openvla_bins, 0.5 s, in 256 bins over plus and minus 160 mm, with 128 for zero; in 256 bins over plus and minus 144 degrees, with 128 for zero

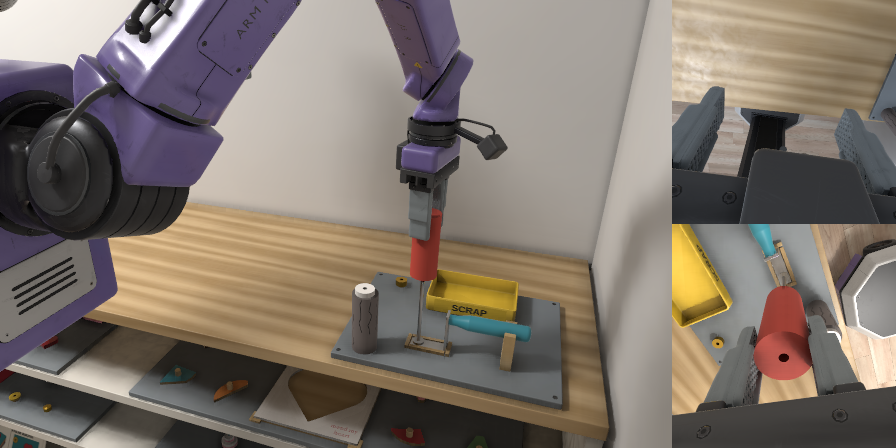R 130 0 778, 0 91 42, -52 36 -78, 40. L -210 -277 981, 0 91 42, 92 16 -37, 94. Base. Camera 537, -1 -91 -42

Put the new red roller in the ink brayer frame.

129 138 133 128 126 127 80 128 128 128 128 128 128 255 128 128 128
